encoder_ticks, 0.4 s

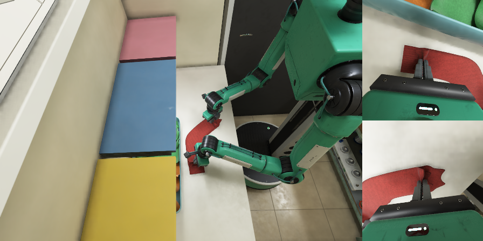R joints 13 -7 -38 92 2 -106 88, 454 45 29, 0 0 -100, -74 -67 0, 3. L joints 5 17 -9 103 10 -89 24, 542 301 33, 30 6 -95, 20 -98 0, 3. Torso joints 776. Base. Camera 522 616 1027, 10 -49 -86, -99 -7 -8
2194,1963,1612,3089,2076,840,3045,3,2104,2238,1942,3225,2165,1041,2319,3,776,0,0,2048

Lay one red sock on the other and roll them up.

2188,1967,1608,3072,2075,866,3046,0,2096,2236,1940,3206,2161,1068,2318,1,776,0,0,2048
